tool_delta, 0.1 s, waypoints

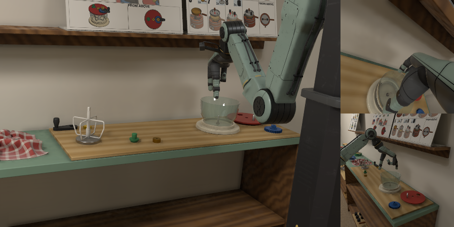R 185 319 1602, 0 100 2, -8 -2 100, 72, tips 20 -8 149, 20 114 150, 8 52 90, -13 48 80. Camera 1303, 2 25 97, 100 -7 0

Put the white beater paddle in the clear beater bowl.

R580464499500501482481t500513500i500486500m500500500r500500500
